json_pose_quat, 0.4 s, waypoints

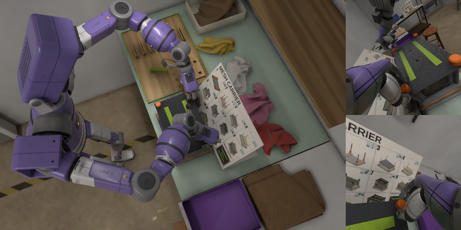R 576 -78 188, 0 -1 -100, 95 -32 1, 27, tips 14 26 124, 25 67 126, 6 68 125, -10 43 56. L 507 154 188, -1 1 -100, -33 94 2, 27, tips 15 -26 124, 23 -68 125, 5 -68 125, -10 -42 58. Base. Camera 454 -413 1414, -2 35 -94, 100 -8 -5
{"right": {"position": [0.576, -0.078, 0.188], "rotation": [0.004, 0.812, 0.584, 0.000], "gripper": 0.027, "thumb": [0.014, 0.026, 0.124], "index": [0.025, 0.067, 0.126], "middle": [0.006, 0.068, 0.125], "ring": [-0.010, 0.043, 0.056]}, "left": {"position": [0.507, 0.154, 0.188], "rotation": [0.003, 0.168, -0.986, -0.007], "gripper": 0.027, "thumb": [0.015, -0.026, 0.124], "index": [0.023, -0.068, 0.125], "middle": [0.005, -0.068, 0.125], "ring": [-0.010, -0.042, 0.058]}, "base": [0.000, 0.000, 0.000]}

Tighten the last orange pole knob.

{"right": {"position": [0.575, -0.077, 0.187], "rotation": [-0.001, 0.531, 0.848, -0.001], "gripper": 0.028, "index": [0.024, 0.068, 0.126], "middle": [0.006, 0.069, 0.126], "ring": [-0.010, 0.040, 0.065]}, "left": {"position": [0.507, 0.153, 0.188], "rotation": [0.002, 0.435, -0.901, -0.004], "gripper": 0.028, "index": [0.023, -0.069, 0.125], "middle": [0.006, -0.068, 0.125], "ring": [-0.010, -0.040, 0.065]}}
